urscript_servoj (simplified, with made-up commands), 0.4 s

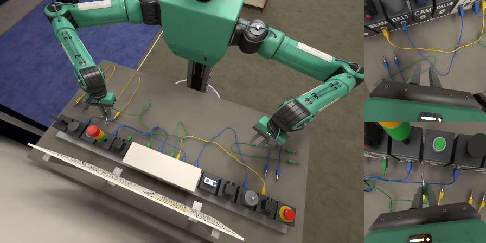R joints 94 57 -95 114 79 -78 40, 583 -269 104, 26 3 -96, 31 -95 5, 14. L joints 70 83 -60 122 90 -85 13, 485 410 159, 23 -11 -97, -44 -90 0, 21. Torso joints 567. Base. Camera 784 187 819, -38 -13 -91, -37 93 2
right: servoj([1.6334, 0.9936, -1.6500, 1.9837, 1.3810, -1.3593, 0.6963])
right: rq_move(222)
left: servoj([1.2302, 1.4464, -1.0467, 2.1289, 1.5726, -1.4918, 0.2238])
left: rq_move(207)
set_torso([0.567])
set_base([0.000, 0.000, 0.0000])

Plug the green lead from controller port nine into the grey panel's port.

right: servoj([1.6120, 1.2044, -1.6266, 1.9427, 1.4119, -1.3494, 0.6382])
right: rq_move(255)
left: servoj([1.2212, 1.4456, -1.0414, 2.1294, 1.5688, -1.4899, 0.2244])
set_torso([0.569])
